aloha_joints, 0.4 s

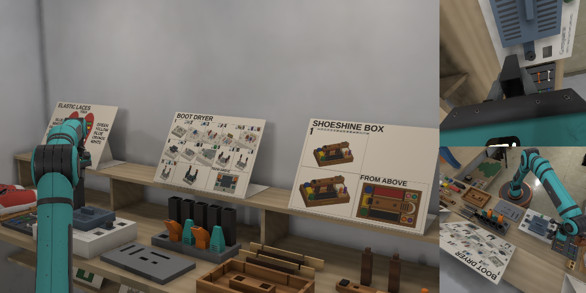R joints -26 25 67 1 87 -45, 820 375 949, -1 1 -100, -94 33 1, 33. Camera -791 -626 1461, 95 25 -19, 26 -97 0
[-0.456, 0.440, 1.177, 0.010, 1.525, -0.782, 0.30]

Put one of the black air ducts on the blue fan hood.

[-0.459, 0.438, 1.193, 0.001, 1.510, -0.780, 0.00]
